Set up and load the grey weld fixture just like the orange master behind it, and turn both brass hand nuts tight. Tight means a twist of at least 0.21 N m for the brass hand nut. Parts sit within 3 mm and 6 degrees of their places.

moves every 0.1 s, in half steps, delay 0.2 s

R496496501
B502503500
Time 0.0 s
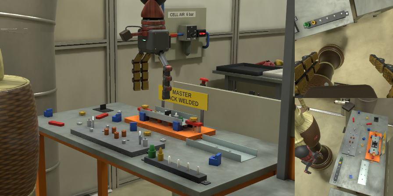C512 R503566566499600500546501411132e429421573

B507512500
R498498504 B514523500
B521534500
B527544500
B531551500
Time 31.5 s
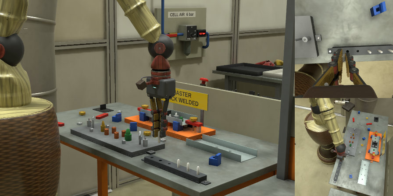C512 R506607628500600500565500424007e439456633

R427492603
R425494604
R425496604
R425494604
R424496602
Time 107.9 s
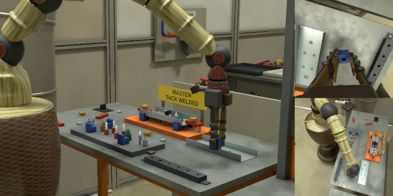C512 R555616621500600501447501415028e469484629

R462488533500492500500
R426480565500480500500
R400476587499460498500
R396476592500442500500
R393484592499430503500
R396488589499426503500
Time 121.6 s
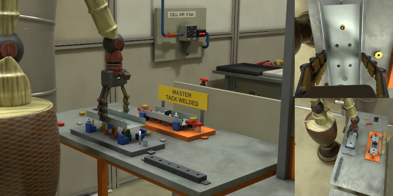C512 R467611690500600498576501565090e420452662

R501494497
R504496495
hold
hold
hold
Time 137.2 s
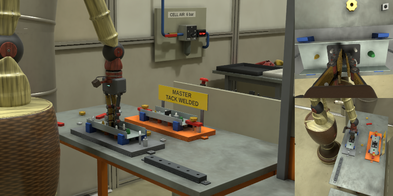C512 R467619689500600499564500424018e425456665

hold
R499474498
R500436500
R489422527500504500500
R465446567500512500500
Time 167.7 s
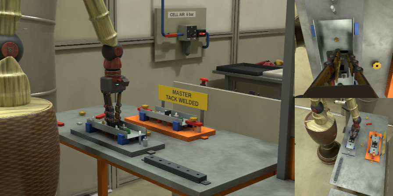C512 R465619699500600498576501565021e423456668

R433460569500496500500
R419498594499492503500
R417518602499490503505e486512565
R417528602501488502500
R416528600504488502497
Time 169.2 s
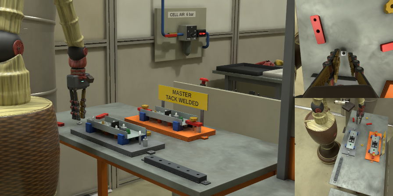C512 R424626750500600498565501576024e404465700

R499498498
hold
R501500497
R499510496500502500500
R498522497500504500500
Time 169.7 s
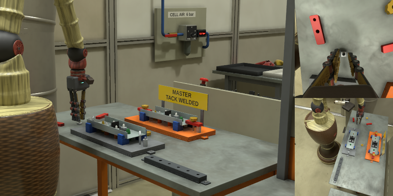C512 R424626750500600499565501576024e404466700

R498522497
R499514498
hold
hold
hold
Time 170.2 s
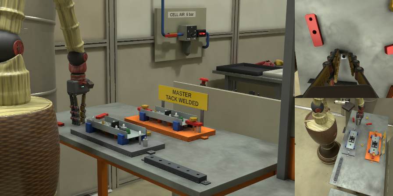C512 R424631750500600499566501575024e405469703

R499498498500500500488
hold
hold
hold
hold
hold
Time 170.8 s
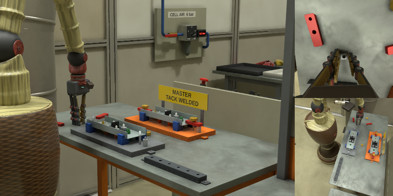C512 R424631750500600499566501575020e405469703

hold
hold
R499492496502500499494
R499470496
R499448498
R499438498
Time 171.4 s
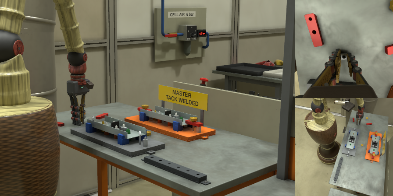C512 R424629749501600499566500575017e405467702

R501444497
R502458499
R501474497
R499486498
hold
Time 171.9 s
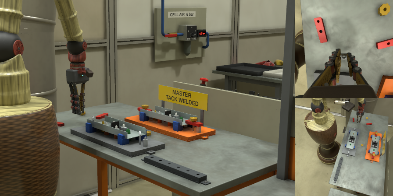C512 R424618749501600499566500575017e402460695

hold
hold
R521474459
R544454422500502500500
R560442396501508502500
R566446388498510501500
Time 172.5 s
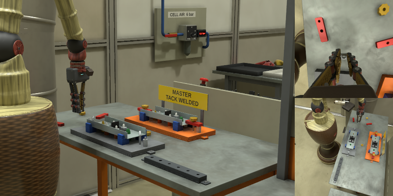C512 R426615745501600499566500575017e403456688

R571456387497512499500
R571468387496512498500
R571484384495512496500
R570496382496510498500
R565506389496508498500
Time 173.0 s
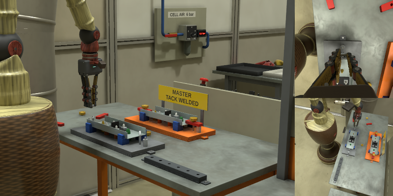C512 R444604717499600500573501569017e407448669

R558512403498506497500
R538524431
R522532458496502498500
R509526482
R503514493
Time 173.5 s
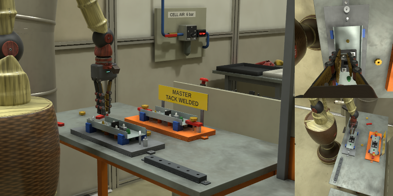C512 R458608694500600499576501565017e415449662

hold
hold
R499498496
hold
hold
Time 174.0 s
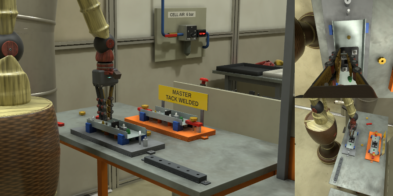C512 R459611693501600498576501564017e416450663

hold
R499502498
R497508499502500499500
R497512499
R499508498
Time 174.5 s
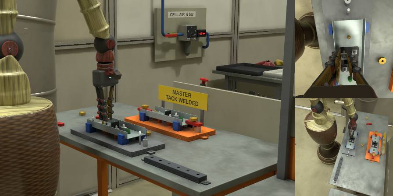C512 R459612693501600498577501564017e417451664

R501506497
R499506496
R498510497
R499512498
R499514498
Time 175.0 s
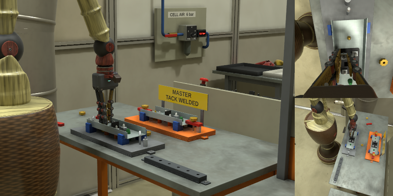C512 R459615693501600498577500564017e419453665

R499512498
R499510498
R499508498
hold
hold
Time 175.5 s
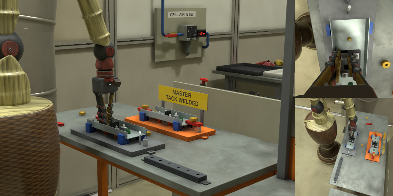C512 R459619693501600498577500564017e421455667

R499502496499500498519
hold
hold
hold
hold
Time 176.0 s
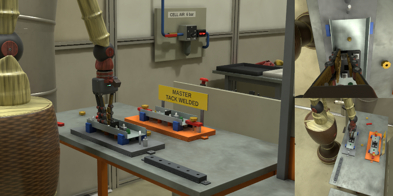C512 R459619693502600498576500564017e421455667

R497502495
hold
hold
R494478494
R495434496
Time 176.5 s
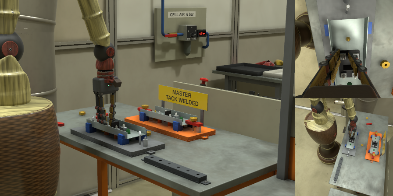C512 R459619693502600498577500564034e421455667

R477414516
R442436549501496502500
R412476577499492503500
R402502591499488503500
R399516593501486502500
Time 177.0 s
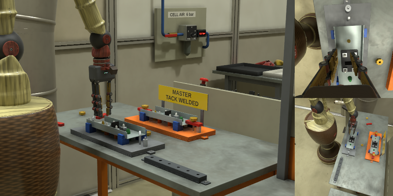C512 R451606699502600498575500566036e408447665

R396522589502484503500
R397522587502482503500
R400522587505484504500
R401524589505484504500
R401524589503484505500
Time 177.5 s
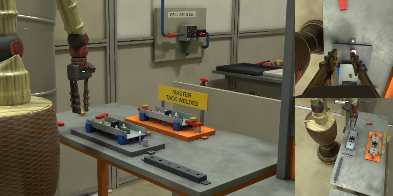C512 R426611723502600497566501575036e399451679

R403528582502486503500
R412534574502490503500
R433538555502494503500
R458538534
R478532515504498502500
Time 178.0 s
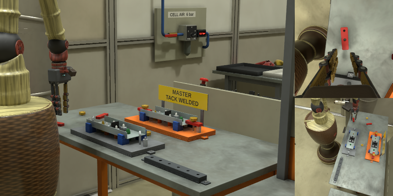C512 R402619745501600498557501582036e390459696

R492520503
R499508498
hold
hold
hold
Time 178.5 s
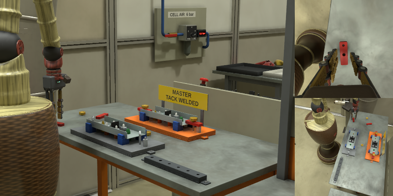C512 R399625748501600499556501583036e390463700

R498512497
R498524497
R501526497
R500514500
R499506496
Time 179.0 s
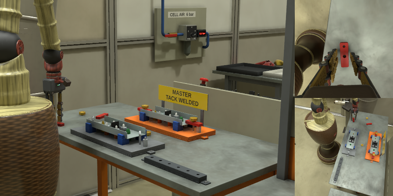C512 R398630748500600499556500583036e390466702

hold
hold
hold
R499496498500500500481
hold
hold
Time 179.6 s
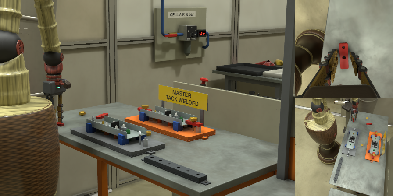C512 R398631748500600499556500583036e390466703

hold
hold
R501498497
hold
hold
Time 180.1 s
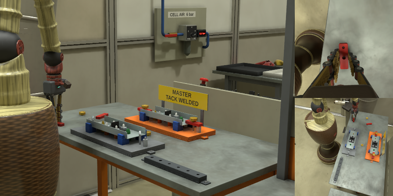C512 R398631748500600499556501583024e390466703

R501494497500500500492
R501472497
R499448498
R499436498
R499440498
R501456497
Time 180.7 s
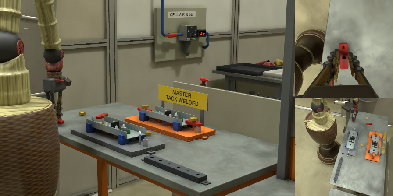C512 R399624748500600499556500583024e390461698

R499472498
R500486500
hold
hold
hold
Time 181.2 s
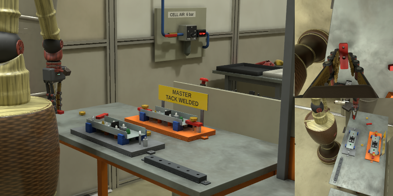C512 R399617748500600499556501583024e389457694

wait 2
R532470476500504500500
R567444452500510500500
R593428434501516502500
R604436425500520500500
R610458423499524498500
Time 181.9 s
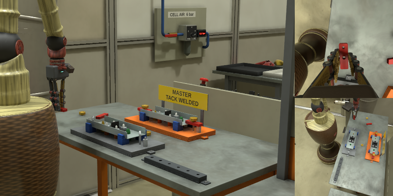C512 R407610743500600500560501580024e394451684

R612482422498524497500
R605502427498520497500
R591512434498516497500
R564524452498510497500
R539532471
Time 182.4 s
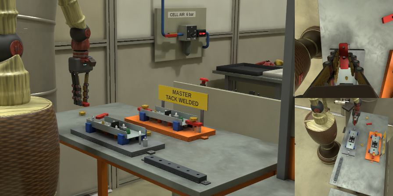C512 R435604724499600500574501568024e404448673

R517526486
R503514493
hold
hold
R501496497
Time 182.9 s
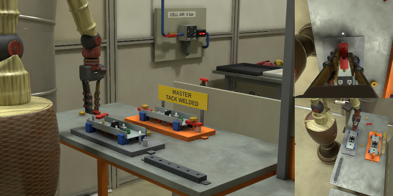C512 R442611719500600499576500565024e408451675

hold
hold
hold
R499502498
R498508497500502500500
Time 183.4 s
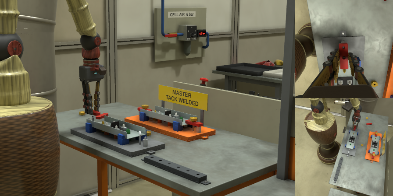C512 R442611719500600499576500565024e409452675

R498510497
R499506498
R499504498502500499500
R499504498
R498510497
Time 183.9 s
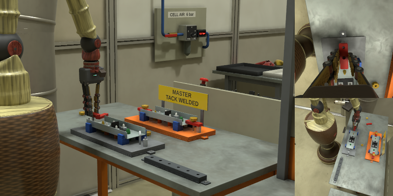C512 R442613719500600499576500565024e410453677

R499516496
R501520497
R502516499
R499512498
R499506498
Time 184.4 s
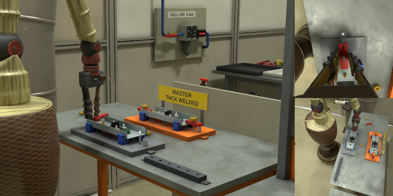C512 R442618719500600499576500565024e412456680

R499502498
hold
hold
R501502497500500500514
R501502497500500500512
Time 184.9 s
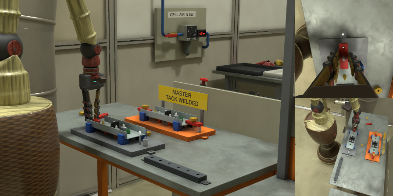C512 R442619719500600499576500565024e413456680

hold
hold
R498500497
hold
R498472497
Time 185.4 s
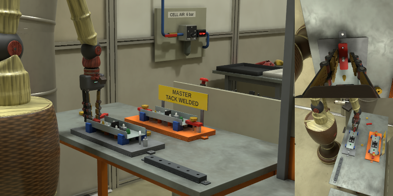C512 R442620719500600499576500565036e413457681

R499432498
R501418526502510499500
R502444571501526502500
R505482610499546503500
R508508630498566501500
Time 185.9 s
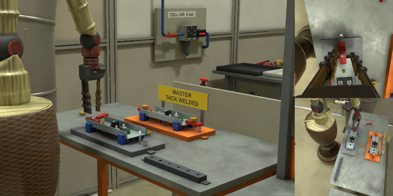C512 R442607725501600500581499558036e408451677

R505518629500578500500
R502520624503584501500
R503522619503584501500
R505526618503582501500
R504530613503572501500
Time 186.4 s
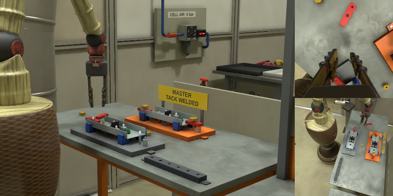C512 R444612758500600499600500495036e411463698

R505534600503556501500
R504536577503536501500
R504538545
R501530519503504498500
R499518503
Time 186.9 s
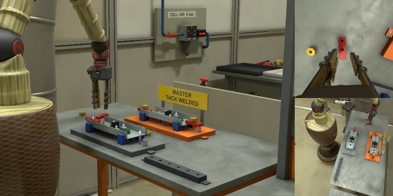C512 R446622782499600499589501453036e414478714

R498506497
hold
R501498497501500502500
hold
hold
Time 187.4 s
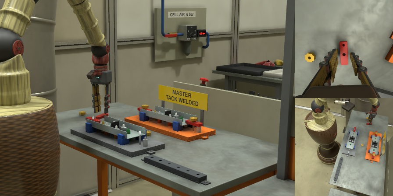C512 R445625782499600500588500453036e415480715

hold
hold
hold
R497496495
hold
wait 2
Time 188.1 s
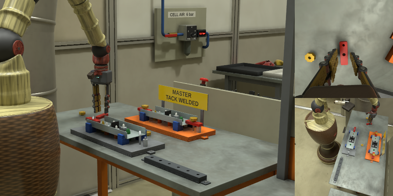C512 R445625782499600500588501453036e415480715

R501510497
R501524497
R499526496
R499516498
hold
hold
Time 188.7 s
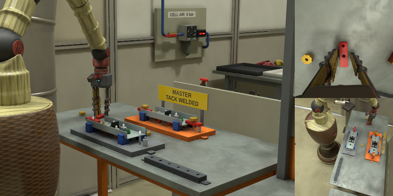C512 R445630782499600500588501453036e416483717

hold
hold
R499498498500502500481
hold
hold
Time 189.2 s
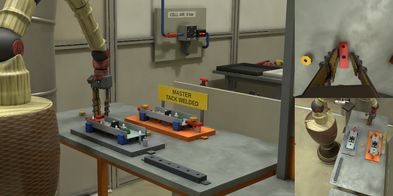C512 R445631782499600500588501453036e416483717

hold
hold
hold
hold
R501494497500500500492
